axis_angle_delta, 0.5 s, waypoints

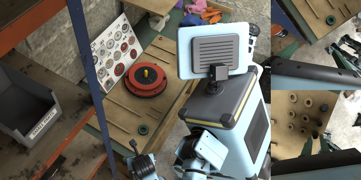R 350 -369 49, 0 0 -100, -86 -51 0, 24. L 289 398 154, 33 -35 -88, -72 -70 0, 110. Base. Camera 89 724 1237, 31 -48 -82, -84 -55 0

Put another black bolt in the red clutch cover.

right position: 0.0 -0.1 0.6; gripper: 0.0
left position: 0.0 0.0 0.0
base: 0.0 0.0 0.0
